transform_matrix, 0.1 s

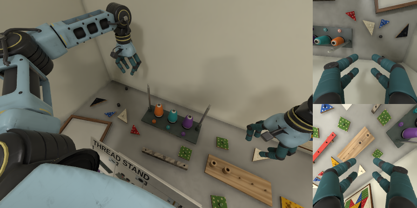R 415 -187 243, 1 0 -100, 66 75 1, 37, tips 18 -27 131, 19 26 131, -19 26 132, -19 -26 131. L 510 393 276, 0 0 -100, -10 100 0, 29, tips 19 23 131, 19 -22 131, -19 -22 131, -19 22 131. Base. Head 28 50. Camera 122 37 627, 56 30 -77, 47 -88 0
right matrix: -0.747 0.664 0.013 0.415 0.665 0.747 0.003 -0.187 -0.007 0.011 -1.000 0.243; gripper: 0.037; thumb: 0.018 -0.027 0.131; index: 0.019 0.026 0.131; middle: -0.019 0.026 0.132; ring: -0.019 -0.026 0.131
left matrix: -0.995 -0.098 -0.003 0.510 -0.098 0.995 -0.004 0.393 0.003 -0.004 -1.000 0.276; gripper: 0.029; thumb: 0.019 0.023 0.131; index: 0.019 -0.022 0.131; middle: -0.019 -0.022 0.131; ring: -0.019 0.022 0.131
base: 0.000 0.000 0.000
head: 0.492 0.876

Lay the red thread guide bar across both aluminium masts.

right matrix: -0.607 0.795 0.000 0.382 0.795 0.607 -0.005 -0.235 -0.004 -0.003 -1.000 0.228; index: 0.019 0.027 0.131; middle: -0.019 0.027 0.132; ring: -0.019 -0.027 0.131
left matrix: -0.995 -0.098 -0.002 0.509 -0.098 0.995 -0.003 0.393 0.003 -0.003 -1.000 0.276; index: 0.019 -0.023 0.131; middle: -0.019 -0.022 0.130; ring: -0.019 0.022 0.130
head: 0.489 0.876
